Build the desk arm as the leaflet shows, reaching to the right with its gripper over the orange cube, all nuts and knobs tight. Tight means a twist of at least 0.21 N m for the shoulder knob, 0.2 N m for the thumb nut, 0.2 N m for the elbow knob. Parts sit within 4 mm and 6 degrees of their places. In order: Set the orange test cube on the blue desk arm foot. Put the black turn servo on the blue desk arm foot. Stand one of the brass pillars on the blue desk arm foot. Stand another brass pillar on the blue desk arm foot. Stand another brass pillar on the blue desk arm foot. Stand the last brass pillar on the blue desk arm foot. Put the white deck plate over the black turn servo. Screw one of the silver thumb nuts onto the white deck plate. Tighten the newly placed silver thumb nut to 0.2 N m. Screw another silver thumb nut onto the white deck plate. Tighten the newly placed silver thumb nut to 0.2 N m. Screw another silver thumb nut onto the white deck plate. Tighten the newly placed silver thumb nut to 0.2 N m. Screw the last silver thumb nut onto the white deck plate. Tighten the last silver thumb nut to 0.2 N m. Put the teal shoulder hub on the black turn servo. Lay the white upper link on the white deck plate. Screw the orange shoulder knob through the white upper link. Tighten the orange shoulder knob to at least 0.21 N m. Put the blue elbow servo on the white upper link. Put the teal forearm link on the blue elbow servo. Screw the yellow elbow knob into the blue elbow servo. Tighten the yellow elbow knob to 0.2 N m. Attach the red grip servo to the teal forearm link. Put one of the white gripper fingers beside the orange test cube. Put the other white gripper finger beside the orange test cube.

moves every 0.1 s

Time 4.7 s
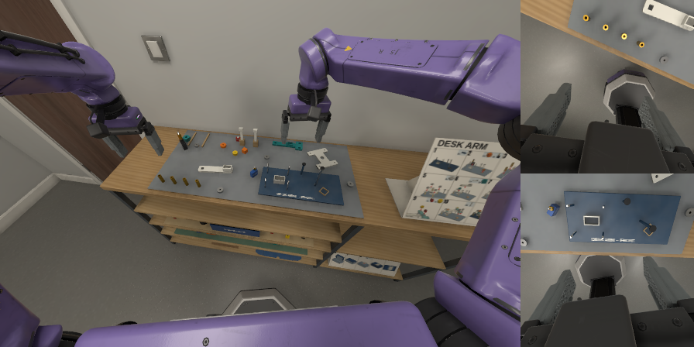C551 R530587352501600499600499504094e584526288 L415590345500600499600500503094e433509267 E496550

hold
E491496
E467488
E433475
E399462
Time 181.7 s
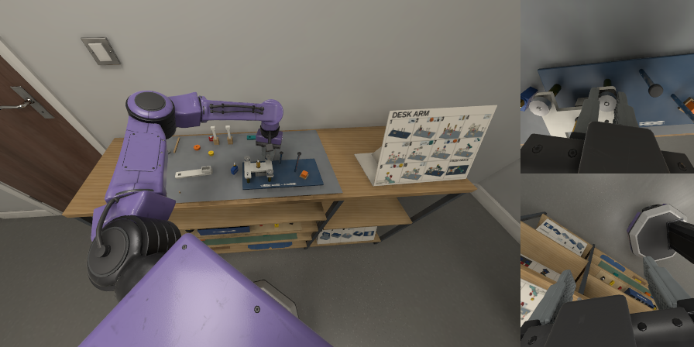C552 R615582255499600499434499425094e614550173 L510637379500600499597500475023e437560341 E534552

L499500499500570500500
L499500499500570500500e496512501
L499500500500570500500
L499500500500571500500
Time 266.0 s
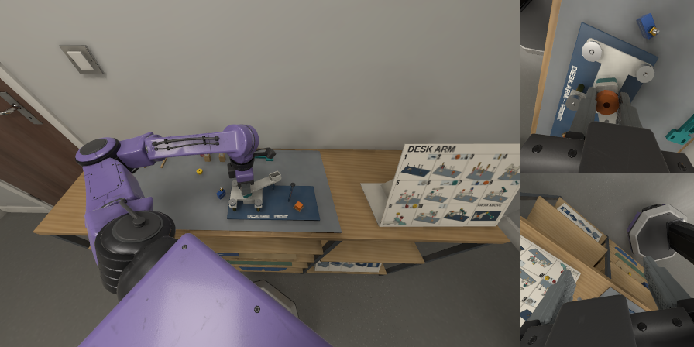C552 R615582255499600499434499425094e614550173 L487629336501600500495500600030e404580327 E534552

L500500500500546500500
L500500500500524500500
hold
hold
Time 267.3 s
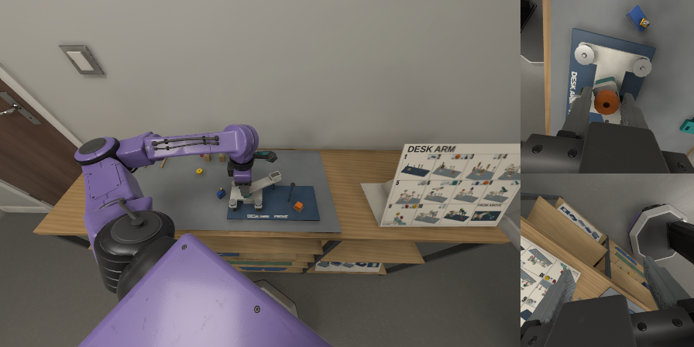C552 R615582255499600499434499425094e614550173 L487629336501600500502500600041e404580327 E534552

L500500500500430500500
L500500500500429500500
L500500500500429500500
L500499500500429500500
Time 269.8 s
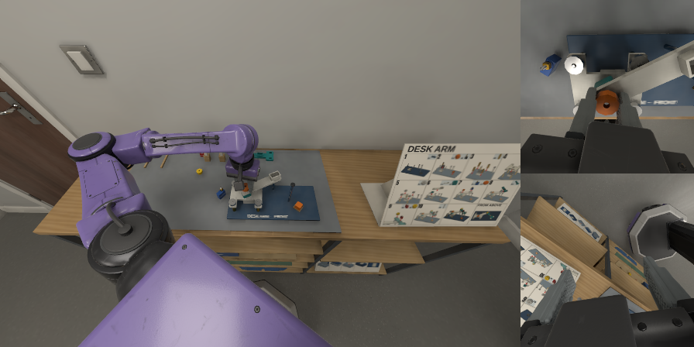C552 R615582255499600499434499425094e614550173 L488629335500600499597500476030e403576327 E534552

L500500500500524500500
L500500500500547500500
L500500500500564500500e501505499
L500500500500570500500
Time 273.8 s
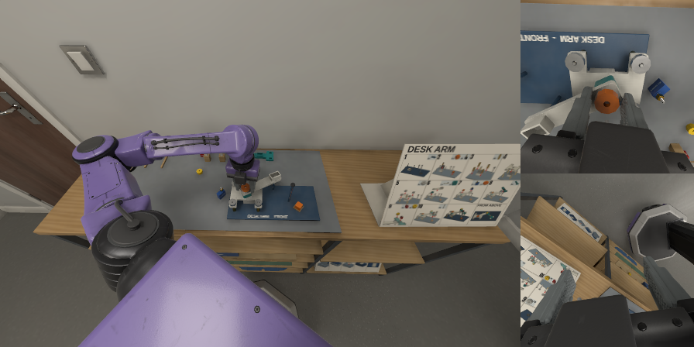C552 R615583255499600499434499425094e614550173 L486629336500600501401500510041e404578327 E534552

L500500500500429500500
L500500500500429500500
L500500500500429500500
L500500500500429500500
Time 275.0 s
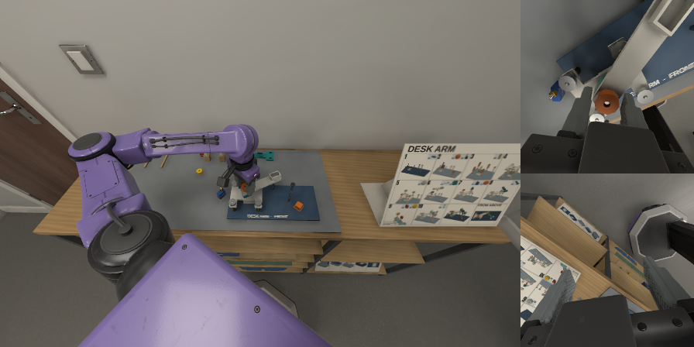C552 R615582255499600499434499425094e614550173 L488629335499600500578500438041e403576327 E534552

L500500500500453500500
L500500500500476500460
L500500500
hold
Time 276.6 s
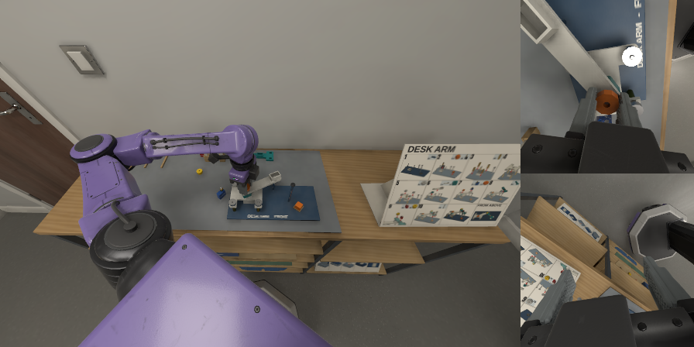C552 R615582255499600499434499425094e614550173 L487629334500600500451500413030e404577327 E534552

L500499500500572501500e501503501
L499499500500571501500
L499499500501571500500
L499499500501571500500
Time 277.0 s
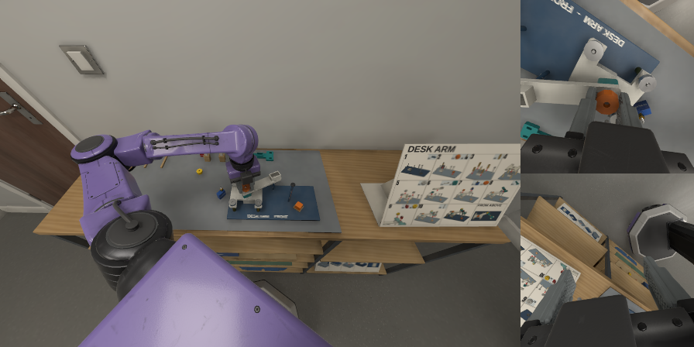C552 R615582255499600499434499425094e614550173 L486629335501600500402501480030e403578327 E534552

L499499500501571500500e500504499
L500499500501571501500
L500499501500571501500
L500499501500572500500
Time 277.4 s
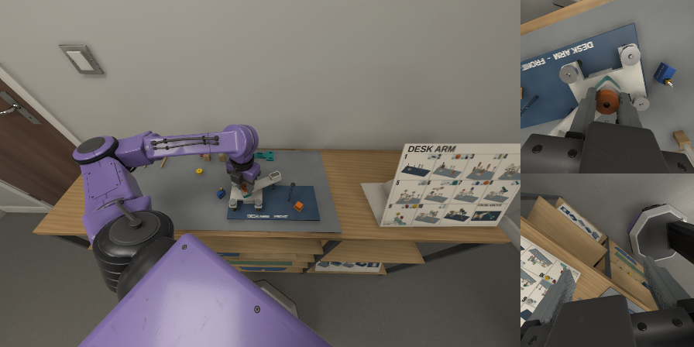C552 R615582255499600499434499425094e614550173 L486629336501600500420501561030e404579327 E534552

L500499501501572500500
L500499501501571500500e501503500
L500499501501571500500
L500499501501567500500
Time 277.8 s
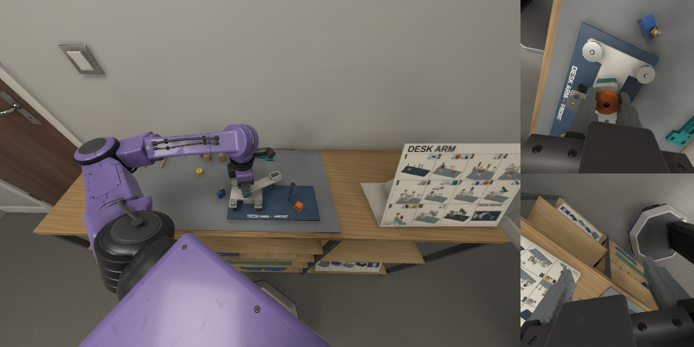C552 R615582255499600499434499425094e614550173 L487629336501600499483501599030e404580327 E534552

L500499500501548500500
hold
hold
hold
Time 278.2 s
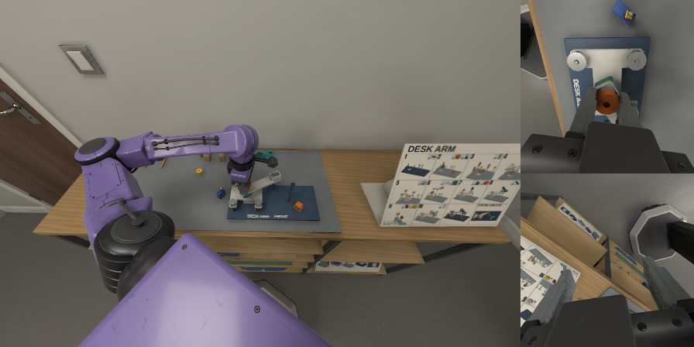C552 R615582255499600499434499425094e614550173 L487629336500600499525500597030e404580327 E534552

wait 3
L500498501
hold
hold
L500498500500500500514
L500498500501500500511
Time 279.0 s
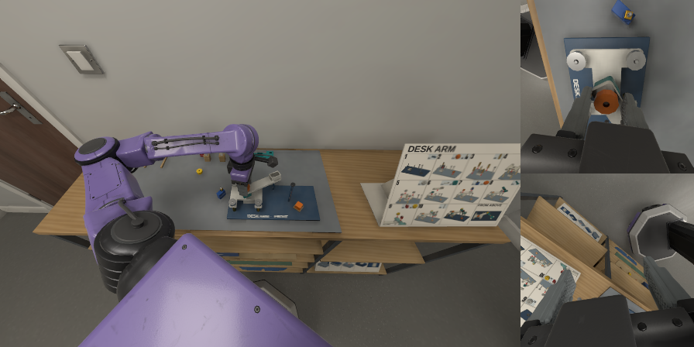C552 R615582255499600499434499425094e614550173 L487629336500600499525501597043e404580327 E534552

hold
L500500500
L500500500500496500500
L500500500500477500500
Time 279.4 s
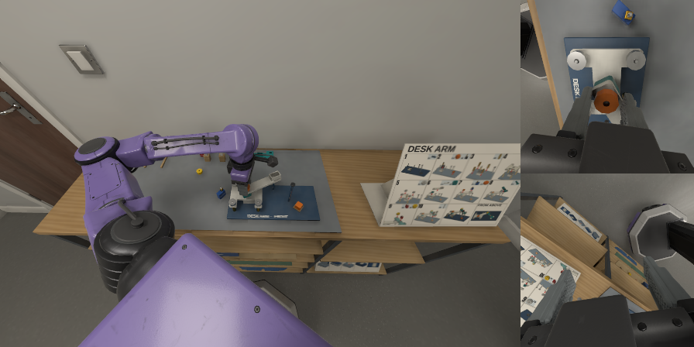C552 R615582255499600499434499425094e614550173 L487629336500600500524500597041e404580327 E534552

L500500500500454499500e500501499
L500500500500437499500
L500500500500430500500
L500499500500429500500
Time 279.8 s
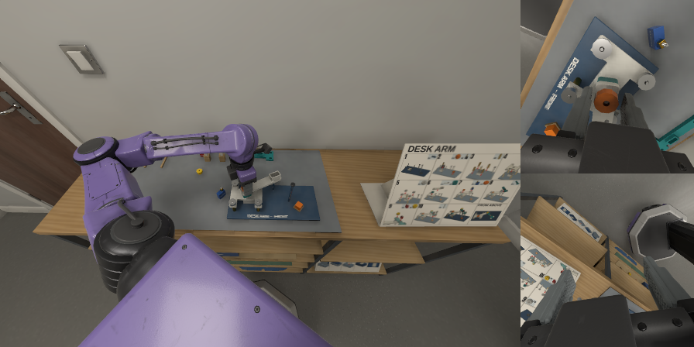C552 R615582255499600499434499425094e614550174 L487629336501600500452500588041e404579327 E534552

L500500500500429500500
L500500500500429500500
L500500500500429500500e500500500
L500499500500428500500
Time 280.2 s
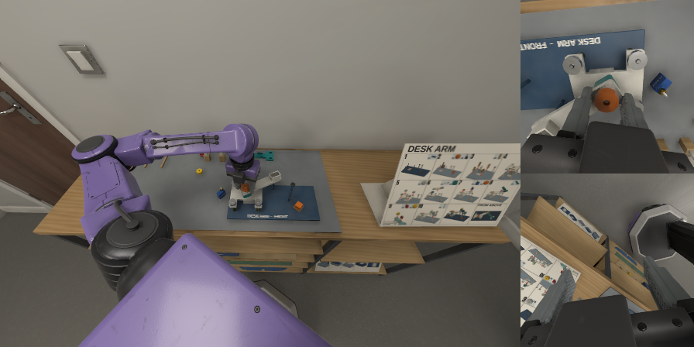C552 R615582255499600499434499425094e614550174 L486629336500600501402500521041e404578327 E534552

L500500500500429500500
L500500500500429500500
L500500500500429500500
L500500500500429500500
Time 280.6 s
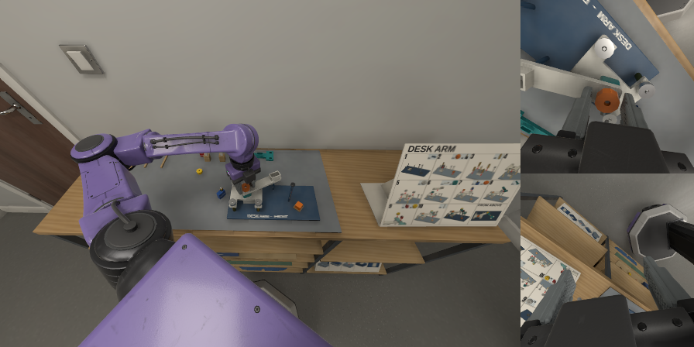C552 R615582255499600499434499425094e614550173 L486629335500600501414500449041e404577327 E534552

L500500500500429500500e501499500
L500500500500429500500
L500500500500429500500
L500499500500429500500
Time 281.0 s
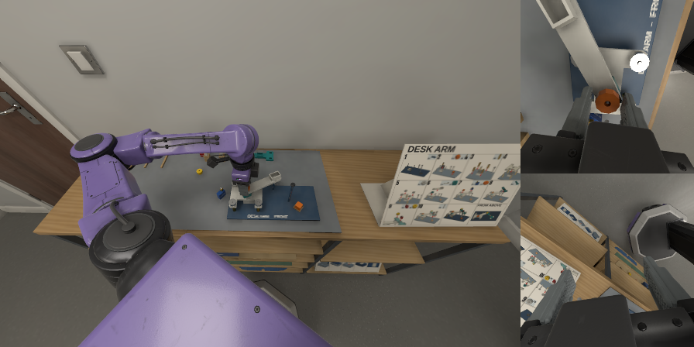C552 R615582255499600499434499425094e614550173 L487629335499600501493500400041e404577327 E534552

L500499500500429500500e500499500
L500500499500428500500
L500500499500429500500
L500500500500429500500
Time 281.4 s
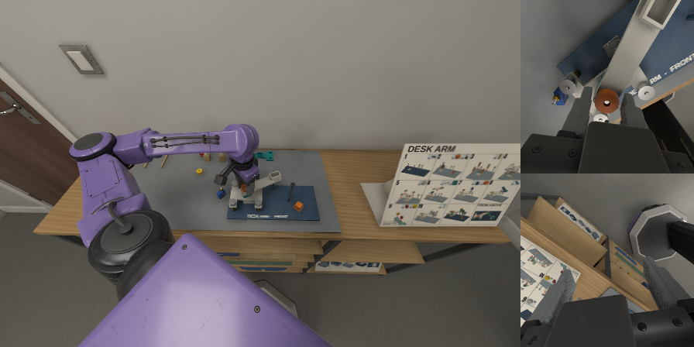C552 R615582255499600499434499425094e614550173 L488629335499600500571501430041e404576327 E534552

L500500500500433499500e499500498
L499500500500452499500
L499500500500475500460
hold
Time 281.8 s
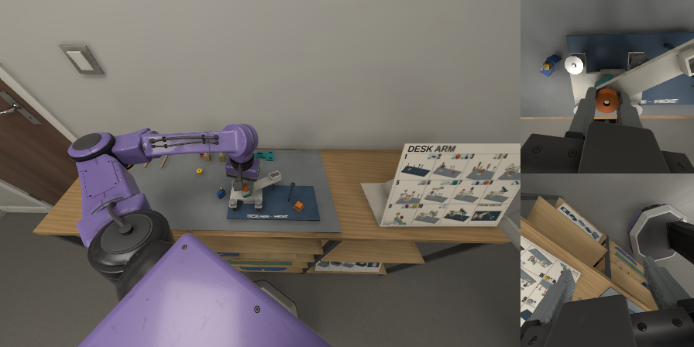C552 R615582255499600499434499425094e614550173 L488629335500600499597500475030e403576327 E534552

hold
hold
L500500500500505500500
L500500500500525500500
L500500500500548500500
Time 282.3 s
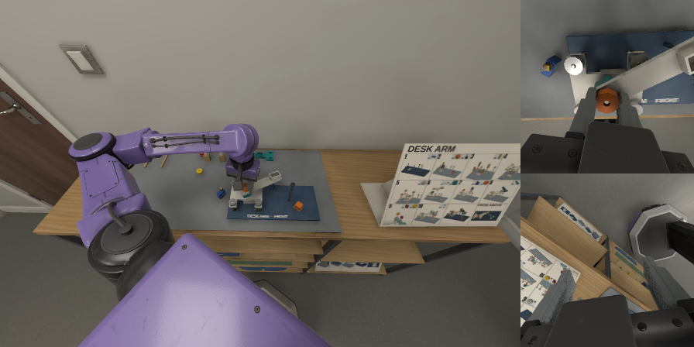C552 R615582255499600499434499425094e614550174 L488629335499600499595501468030e404576327 E534552

L500500500500565500500
L500500500500571500500
L500500500500573500500e500503499
L500500500500573500500
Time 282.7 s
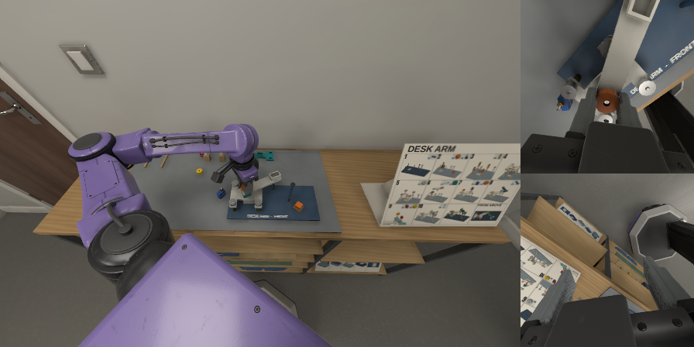C552 R615582255499600499434499425094e614550174 L488629335499600500542500409030e404576327 E534552

L500500500500573500500
L500500500500573500500
L500500500500573500500e502503500
L500500500500574500500
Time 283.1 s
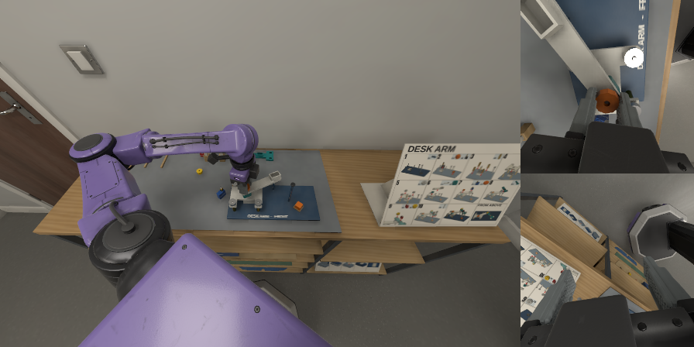C552 R615582255499600499434499425094e614550174 L487629335500600500457500410030e404577327 E534552

L500500500500574500500
L500500500501573500500
L500500500501573500500e502503500
L500500500501573500500
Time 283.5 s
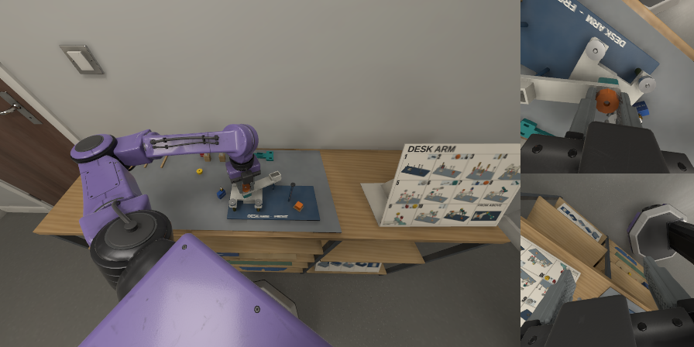C552 R615582255499600499434499425094e614550174 L486629335500600501403501476030e404578327 E534552

L500499501500573500500
L500499501500573500500
L500499501501573500500e502503500
L500499500501573500500
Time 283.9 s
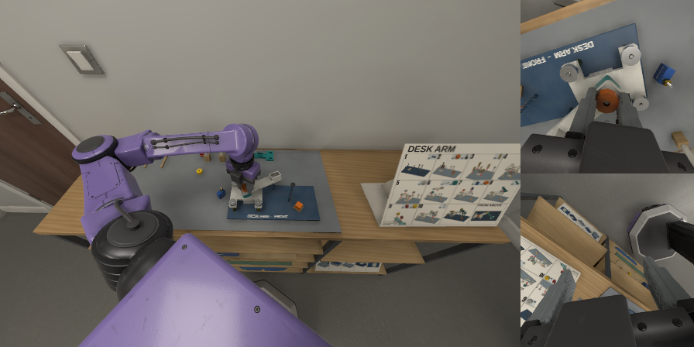C552 R615582255499600499434499425094e614550173 L486629336501600500414501550030e404579327 E534552

L500499500501573500500
L500499501501573500500
L500499501500574500500e501506500
L500499501500570500500
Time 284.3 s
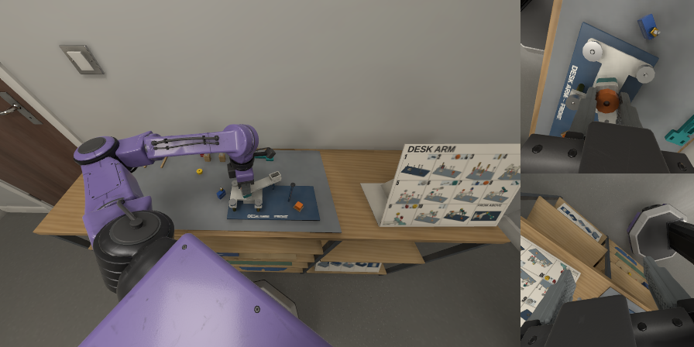C552 R615582255499600499434499425094e614550173 L487629336501600500483501599030e404580327 E534552

L500499500501550500500
hold
hold
L500499500500504500500
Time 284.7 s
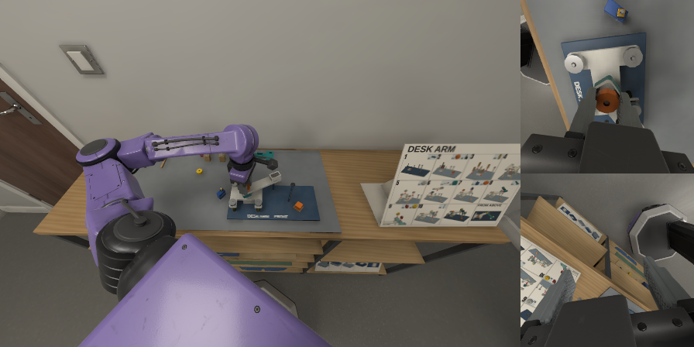C552 R615582255499600499434499425094e614550173 L487629336500600500535500594030e404581327 E534552

hold
hold
L500499500500502500515
L500499500500502500511
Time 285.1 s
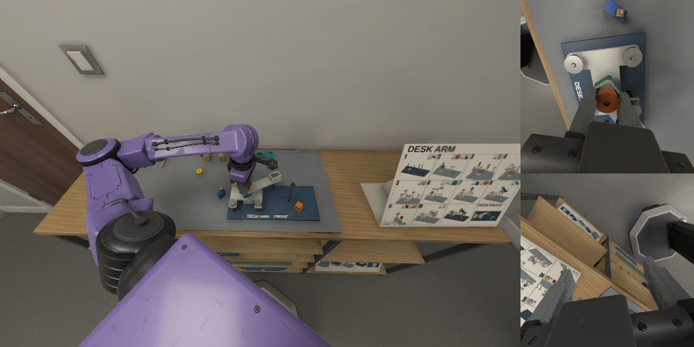C552 R615582255499600499434499425094e614550173 L487629336500600500536500593042e404581327 E534552

hold
hold
L500498500
L500488500
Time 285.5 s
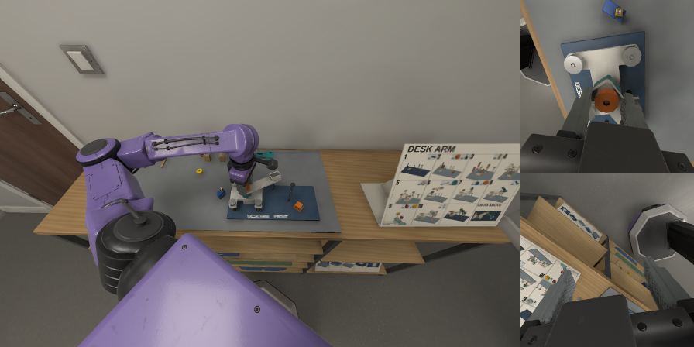C552 R615582255499600499434499425094e614550173 L487629336500600500537500593041e404581327 E534552

L497478501500496500491
L487474503500481500500
L474479507500464500500
L463490509500450500500
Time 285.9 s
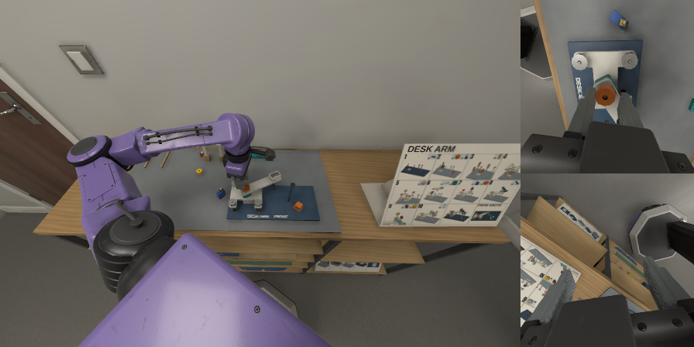C552 R615582255499600499434499425094e614550173 L483621338501600500519500598032e401577325 E534552

L458501510500443500500
L457510511500440500500
L459516511500441500500e474476461
L464523509500449500500
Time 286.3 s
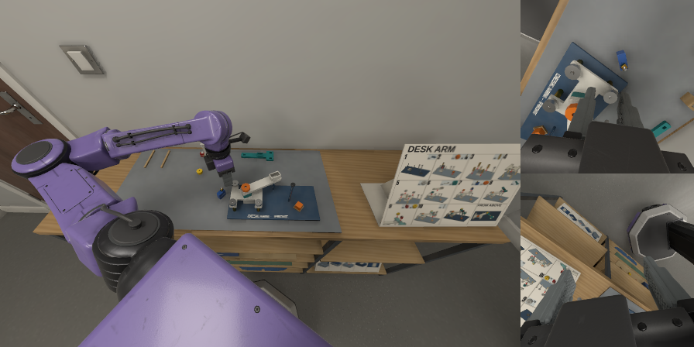C552 R615582255499600499434499425094e614550174 L471622341501600500459500591032e390569312 E534552

L472530507500460500500
L483530504500476500500
L491525503500488500500
L497514501
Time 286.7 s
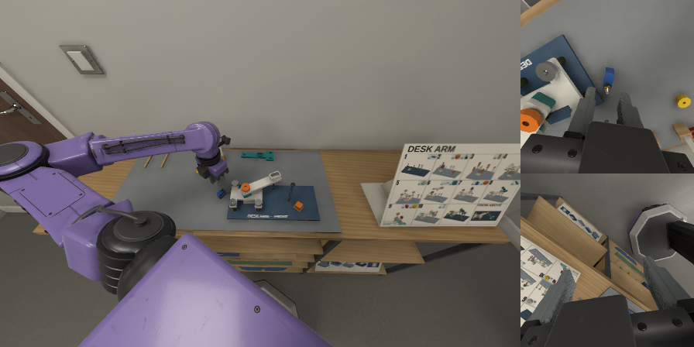C552 R615582255499600499434499425094e614550173 L461633343501600500423501563032e387565306 E534552

L499506500
hold
hold
L500500500
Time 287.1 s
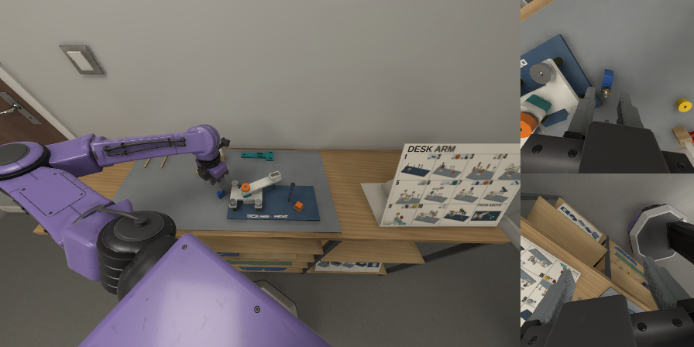C552 R615582255499600499434499425094e614550173 L461634343501600501422500563032e387565306 E534552

hold
hold
L500501500
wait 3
L500510500
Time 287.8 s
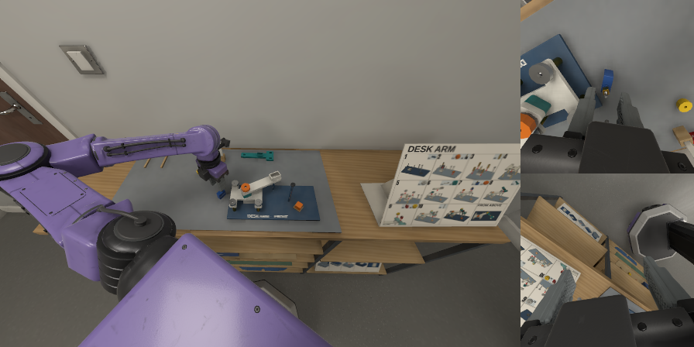C552 R615582255499600499434499425094e614550173 L461635343501600501422500563032e387565306 E534552

L500519499
L500527499500501500500
L500527499
L500524500
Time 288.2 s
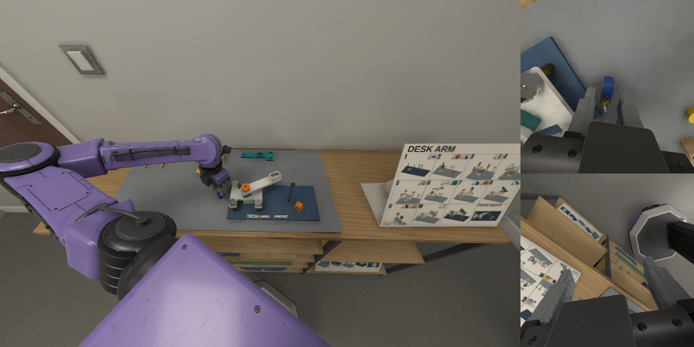C552 R615582255499600499434499425094e614550173 L461644343501600500423500564032e388567308 E534552

L500519499
L500512499
hold
hold
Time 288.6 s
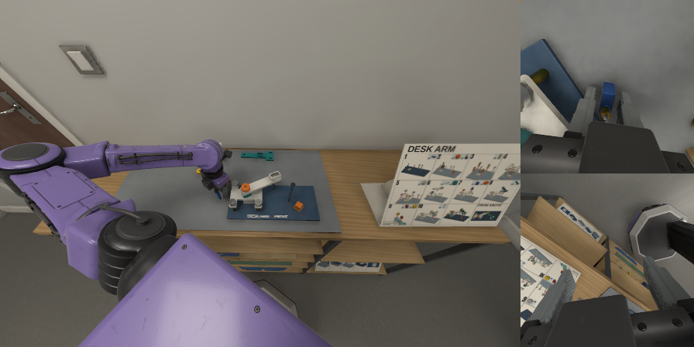C552 R615582255499600499434499425094e614550173 L461648343501600500423500564032e388568309 E534552

hold
L500500500500500500468
hold
hold
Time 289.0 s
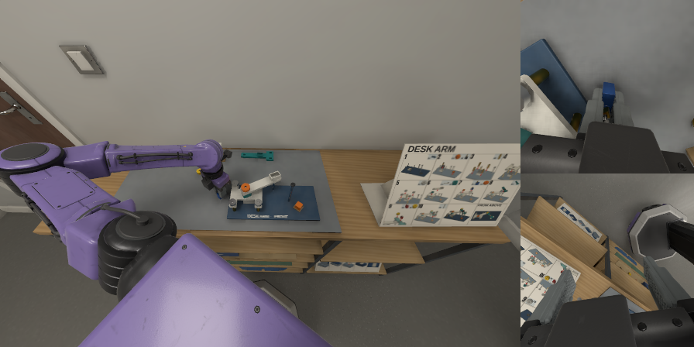C552 R615582255499600499434499425094e614550173 L461648343501600500423500564015e388568309 E534552

hold
L500498500
L500487500
L500476501
L500470500
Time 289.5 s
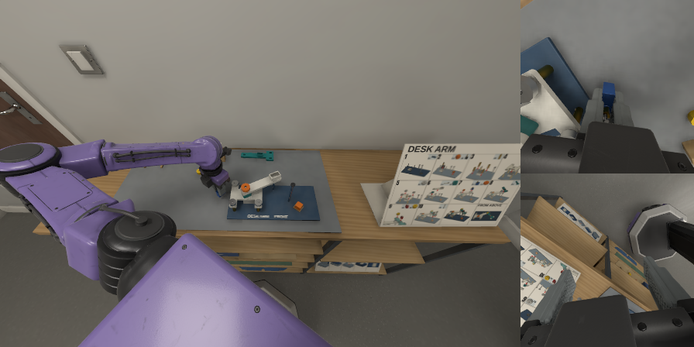C552 R615582255499600499434499425094e614550173 L461643343501600501423500564015e388567308 E534552

L500473500
L501483499
hold
hold
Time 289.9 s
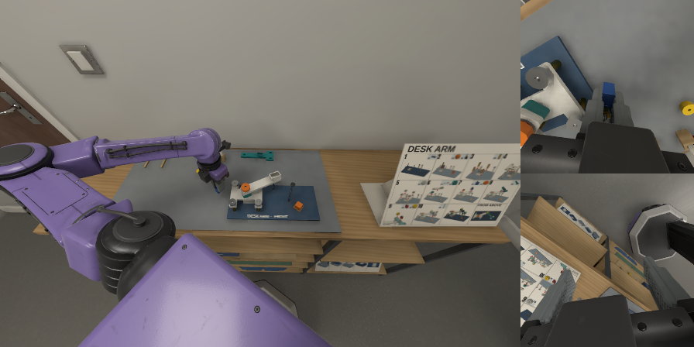C552 R615582255499600499434499425094e614550173 L461637343501600500423500564015e387566307 E534552

hold
hold
L499486500
L500471500500499500500
L505455501500491500500e502496501
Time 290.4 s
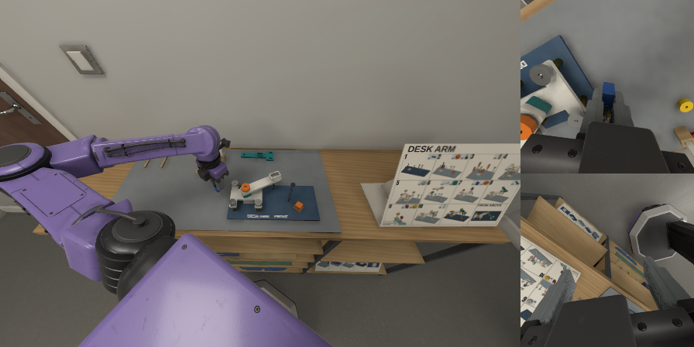C552 R615582255499600499434499425094e614550173 L461633343501600501423500563015e387566306 E534552

L513450501500481500500e506503511
L526458503499463500500e515514528
L536470505499448500500
L543484507499437500500
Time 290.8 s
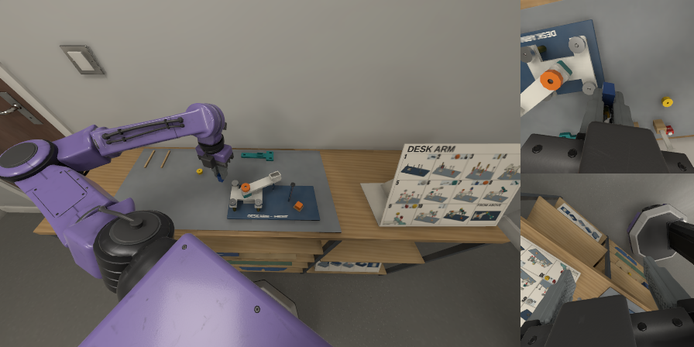C552 R615582255499600499434499425094e614550174 L468618344501600501405501532015e390569313 E534552

L545492507500433501500
L546495506500433501500
L546496505500433500500
L546496505501433500500
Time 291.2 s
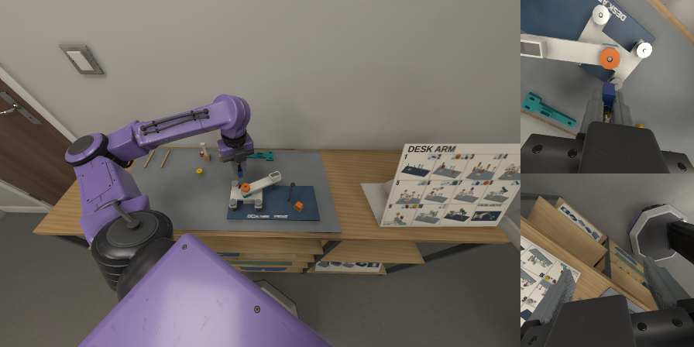C552 R615582255499600499434499425094e614550173 L483616344499600500411500454015e404577328 E534552

L545496506501432500500
L545496505501432500500
L544496505500433499500e541496522
L544496505500434499500e539495519
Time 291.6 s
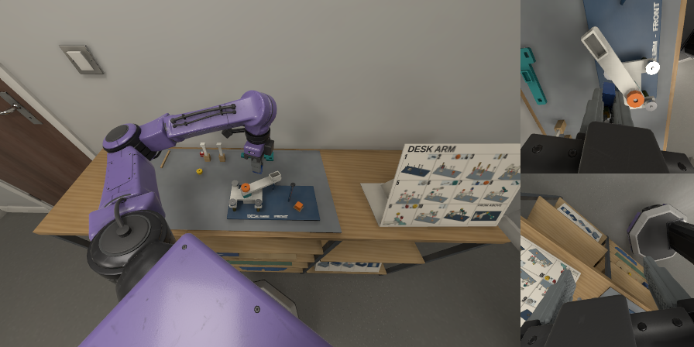C552 R615582255499600499434499425094e614550173 L498615346499600500463500407015e419577337 E534552

L541497505500438499500e537492516
L533503504500449500500e530492512
L523509503500464500500e519498506
L512513502500480499500
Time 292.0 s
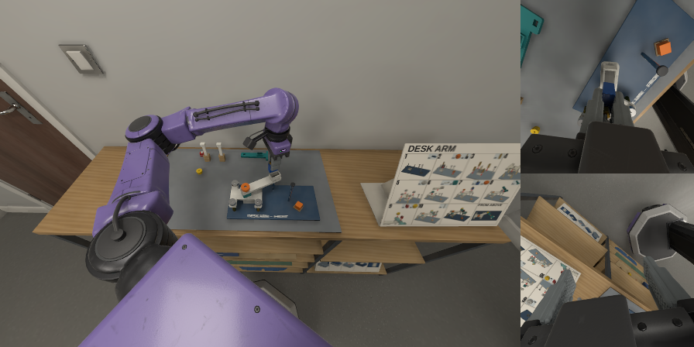C552 R615582255499600499434499425094e614550173 L513615347498600500535500406015e430574341 E534552

L505513501500491499500
L500509500
hold
hold
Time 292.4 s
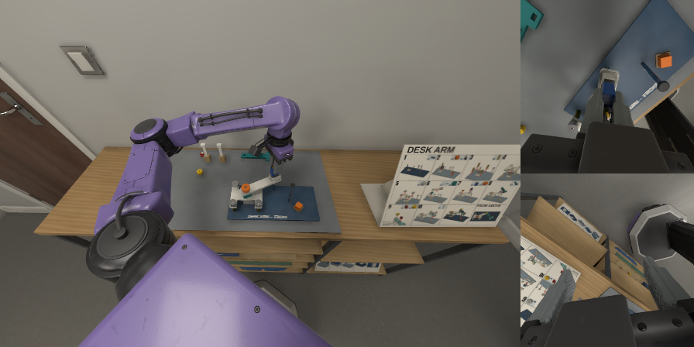C552 R615583255499600499434499425094e614551173 L514619347499600500542500409015e431577341 E534552

hold
hold
L500503500
L500506500500501500500
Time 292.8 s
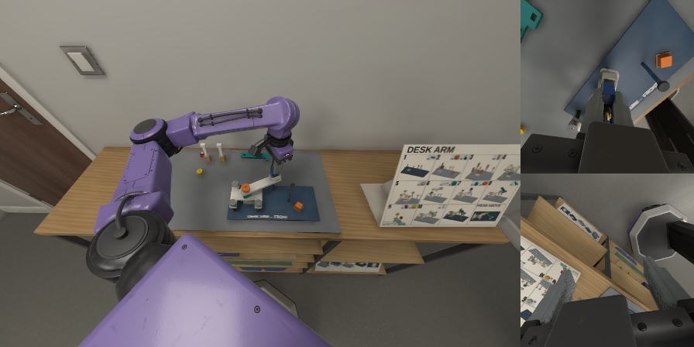C552 R615583255499600499434499425094e614551173 L514620347499600499542500409015e431577341 E534552

L500509500
L501509500
L500507500
hold
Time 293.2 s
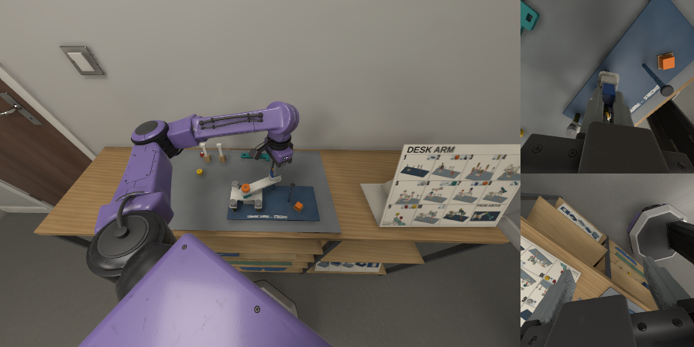C552 R615583255499600499434499425094e614551173 L514622347499600499542500409015e431578341 E534552

hold
hold
L500503499
L500507499
L499509499
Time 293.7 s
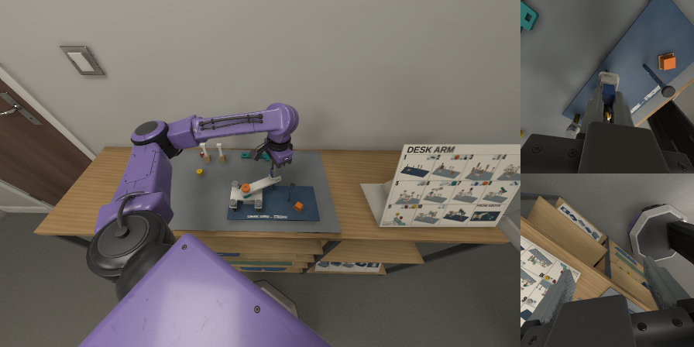C552 R615583255499600499434499425094e614551173 L514624347499600500542500409015e431578341 E534552

L499509500
L499506500
hold
hold
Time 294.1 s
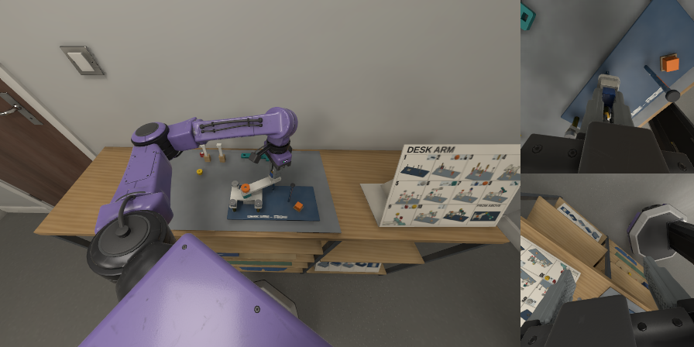C552 R615583255499600499434499425094e614551173 L514626347499600500542500409015e430579341 E534552

L499500499500500500514
L499500500500500500512
hold
L500500500
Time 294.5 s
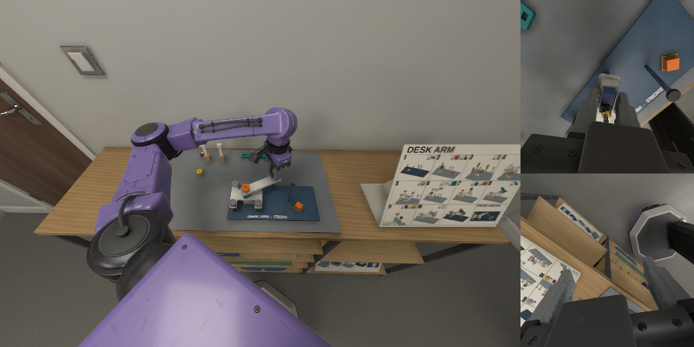C552 R615583255499600499434499425094e614551173 L514626347499600500542500409027e430579341 E534552

L500498500
L500488500
L500476500e501493501
L499465501
